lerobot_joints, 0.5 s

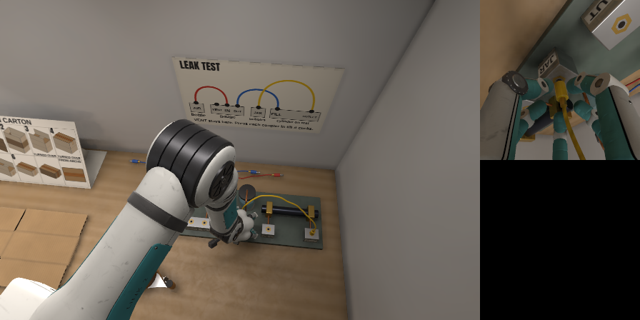R joints 11 68 111 0 -22 -12, 543 -92 104, 39 -8 -92, 92 4 39, 37, tips 0 -26 146, 25 -8 147, 15 22 147, -15 21 147, -24 -8 146. Torso joints 954. Base. Camera 235 -199 1069, 49 19 -85, 37 -93 0
{"j1.pos": 10.8, "j2.pos": 67.7, "j3.pos": 110.7, "j4.pos": 0.3, "j5.pos": -21.8, "j6.pos": -12.3, "grip.pos": 23, "thumb_x.pos": 0.0, "thumb_y.pos": -26.2, "thumb_z.pos": 146.5, "index_x.pos": 24.9, "index_y.pos": -7.8, "index_z.pos": 146.6, "middle_x.pos": 15.2, "middle_y.pos": 21.5, "middle_z.pos": 146.8, "ring_x.pos": -15.3, "ring_y.pos": 21.5, "ring_z.pos": 146.9, "little_x.pos": -24.4, "little_y.pos": -8.0, "little_z.pos": 146.5, "t1.pos": 954.3, "forward.pos": 0.0, "left.pos": 0.0, "turn_left.pos": 0.0}

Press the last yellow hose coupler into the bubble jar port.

{"j1.pos": 11.1, "j2.pos": 66.4, "j3.pos": 104.7, "j4.pos": -4.4, "j5.pos": -4.0, "j6.pos": -15.5, "grip.pos": 23, "thumb_x.pos": 0.0, "thumb_y.pos": -26.1, "thumb_z.pos": 146.7, "index_x.pos": 24.4, "index_y.pos": -7.8, "index_z.pos": 146.6, "middle_x.pos": 14.8, "middle_y.pos": 21.7, "middle_z.pos": 146.8, "ring_x.pos": -15.0, "ring_y.pos": 21.4, "ring_z.pos": 146.6, "little_x.pos": -24.5, "little_y.pos": -8.0, "little_z.pos": 146.4, "t1.pos": 954.3, "forward.pos": 0.1, "left.pos": 0.0, "turn_left.pos": 0.0}
